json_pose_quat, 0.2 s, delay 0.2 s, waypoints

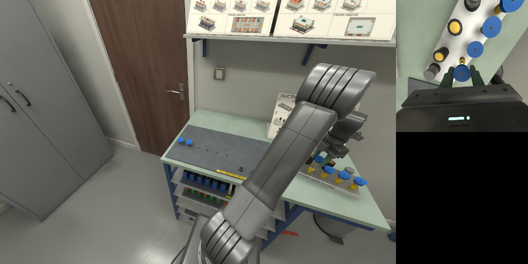R 537 -338 1000, 0 0 -100, -90 -45 0, 38. Base. Camera -88 29 1533, 73 28 -63, 36 -93 0
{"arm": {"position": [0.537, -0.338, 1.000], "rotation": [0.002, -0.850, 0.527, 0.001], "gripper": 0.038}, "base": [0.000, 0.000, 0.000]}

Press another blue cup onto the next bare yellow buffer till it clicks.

{"arm": {"position": [0.536, -0.337, 0.986], "gripper": 0.029}}
